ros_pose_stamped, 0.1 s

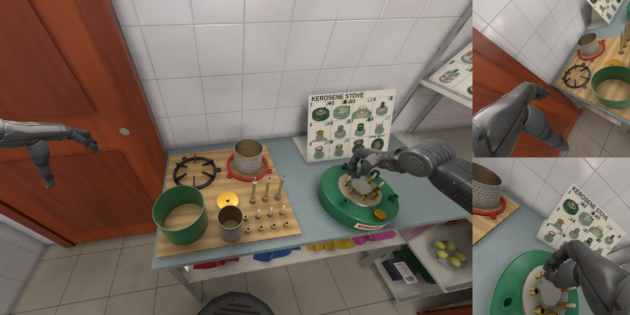R 508 -359 149, 4 3 -100, 99 14 5, 0, tips 15 39 125, 24 51 126, 6 52 126, -10 41 60, -21 40 54. L 333 416 313, 1 0 -100, -97 26 -1, 96, tips 15 12 123, 21 -106 124, 4 -106 125, -13 -107 122, -28 -104 102. Base. Head 5 45. Camera 72 7 631, 70 6 -71, 9 -100 0
right_pose: {position: {x: 0.5076, y: -0.3588, z: 0.1490}, orientation: {x: 0.657, y: 0.754, z: 0.026, w: 0.006}}
right_gripper: {position: 0.0000}
right_thumb: {thumb_x: 0.0153, thumb_y: 0.0394, thumb_z: 0.1245}
right_index: {index_x: 0.0241, index_y: 0.0513, index_z: 0.1257}
right_middle: {middle_x: 0.0058, middle_y: 0.0520, middle_z: 0.1255}
right_ring: {ring_x: -0.0099, ring_y: 0.0412, ring_z: 0.0599}
right_little: {little_x: -0.0213, little_y: 0.0400, little_z: 0.0542}
left_pose: {position: {x: 0.3325, y: 0.4161, z: 0.3130}, orientation: {x: -0.609, y: 0.793, z: -0.001, w: 0.002}}
left_gripper: {position: 0.0960}
left_thumb: {thumb_x: 0.0150, thumb_y: 0.0120, thumb_z: 0.1231}
left_index: {index_x: 0.0211, index_y: -0.1057, index_z: 0.1242}
left_middle: {middle_x: 0.0040, middle_y: -0.1062, middle_z: 0.1253}
left_ring: {ring_x: -0.0125, ring_y: -0.1069, ring_z: 0.1215}
left_little: {little_x: -0.0281, little_y: -0.1044, little_z: 0.1022}
base: {forward: 0.0000, left: 0.0000, turn_left: 0.000}
head: {pan: 0.087, tilt: 0.787}

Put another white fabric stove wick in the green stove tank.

right_pose: {position: {x: 0.5072, y: -0.3585, z: 0.1424}, orientation: {x: 0.657, y: 0.754, z: 0.026, w: 0.006}}
right_thumb: {thumb_x: 0.0154, thumb_y: 0.0436, thumb_z: 0.1233}
right_index: {index_x: 0.0225, index_y: 0.0487, index_z: 0.1245}
right_middle: {middle_x: 0.0063, middle_y: 0.0492, middle_z: 0.1239}
right_ring: {ring_x: -0.0100, ring_y: 0.0412, ring_z: 0.0599}
right_little: {little_x: -0.0209, little_y: 0.0400, little_z: 0.0543}
left_pose: {position: {x: 0.3323, y: 0.4160, z: 0.3131}, orientation: {x: -0.609, y: 0.793, z: -0.002, w: 0.002}}
left_index: {index_x: 0.0211, index_y: -0.1056, index_z: 0.1242}
